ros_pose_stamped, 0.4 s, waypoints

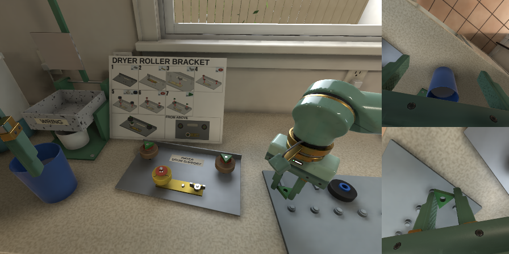R 338 -304 980, 0 1 -100, 87 49 0, 27. L 416 201 1125, 0 0 -100, 0 100 0, 110. Base. Head -18 36. Camera 173 -27 1331, 77 -25 -59, -31 -95 0
right_pose: {position: {x: 0.3376, y: -0.3044, z: 0.9803}, orientation: {x: -0.507, y: -0.862, z: -0.003, w: 0.001}}
right_gripper: {position: 0.0275}
left_pose: {position: {x: 0.4165, y: 0.2011, z: 1.1253}, orientation: {x: 0.000, y: -1.000, z: 0.001, w: 0.000}}
left_gripper: {position: 0.1100}
base: {forward: 0.0000, left: 0.0000, turn_left: 0.000}
head: {pan: -0.315, tilt: 0.629}

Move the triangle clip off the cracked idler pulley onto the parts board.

right_pose: {position: {x: 0.3197, y: -0.3353, z: 0.9731}, orientation: {x: -0.507, y: -0.862, z: 0.002, w: 0.001}}
right_gripper: {position: 0.0000}
left_pose: {position: {x: 0.4167, y: 0.2015, z: 1.1252}, orientation: {x: 0.000, y: -1.000, z: 0.000, w: 0.000}}
